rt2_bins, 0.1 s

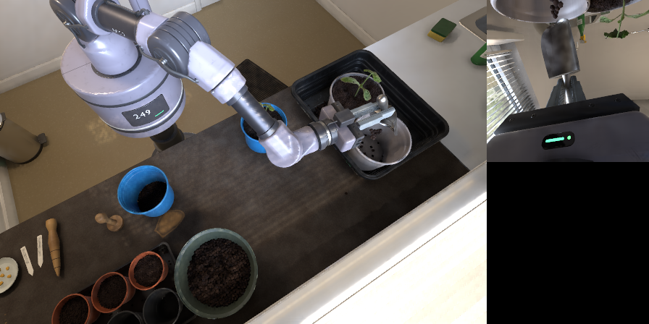R 627 515 1184, 15 99 6, -99 15 -7, 17. Camera 780 52 1712, -36 17 -92, 50 86 -4

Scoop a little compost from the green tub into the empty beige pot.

0 131 116 128 128 128 128 255
